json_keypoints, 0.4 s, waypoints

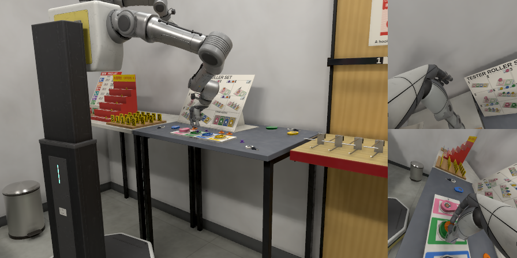R 393 -334 897, -9 6 -99, 57 82 0, 0, tips 18 41 123, 19 61 124, 7 48 73, -11 45 65. L 675 -41 1347, 0 0 -100, -100 0 0, 104, tips 9 10 133, 25 -112 135, 7 -113 135, -11 -113 131. Base. Camera -953 -1142 1196, 84 51 -19, 51 -86 -3
{"right": {"points": [404.4, -341.4, 1016.3, 387.7, -342.3, 897.0, 399.1, -325.9, 897.0], "thumb": [18.0, 40.8, 122.5], "index": [19.2, 61.4, 123.8], "middle": [7.4, 47.6, 72.8], "ring": [-10.9, 45.0, 64.9]}, "left": {"points": [675.1, -41.3, 1467.1, 613.1, -41.1, 1347.2, 736.8, -41.0, 1347.0], "thumb": [8.8, 9.9, 133.1], "index": [24.9, -112.5, 134.8], "middle": [6.5, -112.5, 135.3], "ring": [-11.4, -113.3, 131.3]}, "base": [0.0, 0.0, 0.000]}

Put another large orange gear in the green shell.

{"right": {"points": [403.7, -341.0, 1008.4, 387.7, -342.3, 889.0, 399.1, -325.9, 889.0], "thumb": [17.1, 44.3, 120.7], "index": [19.8, 57.7, 122.0], "middle": [7.4, 47.4, 72.3], "ring": [-10.8, 45.0, 64.9]}, "left": {"points": [674.2, -40.4, 1467.8, 612.3, -40.3, 1347.8, 736.0, -40.3, 1347.7]}, "base": [0.2, 0.0, 0.000]}
